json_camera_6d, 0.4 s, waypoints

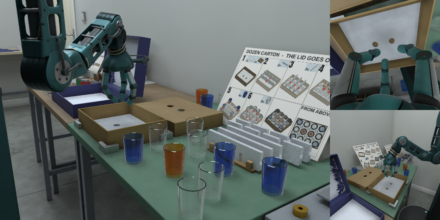R -146 -38 1006, 1 97 26, -16 26 -95, 36, tips 0 -22 153, 37 21 153, -13 7 150. Base. Camera 363, 0 -96 -28
{"arm": {"position": [-0.146, -0.038, 1.006], "rotation": [0.987, 0.029, -0.156, -0.158, 0.257, -0.953], "gripper": 0.036, "thumb": [0.000, -0.022, 0.153], "index": [0.037, 0.021, 0.153], "middle": [-0.013, 0.007, 0.150]}, "base": [0.000, 0.000, 0.000]}

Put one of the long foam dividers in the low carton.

{"arm": {"position": [-0.060, -0.044, 0.982], "rotation": [0.993, 0.019, -0.114, -0.116, 0.261, -0.958], "gripper": 0.028, "thumb": [0.000, -0.021, 0.153], "index": [0.020, 0.012, 0.153], "middle": [-0.019, 0.011, 0.152]}, "base": [0.000, 0.000, 0.001]}
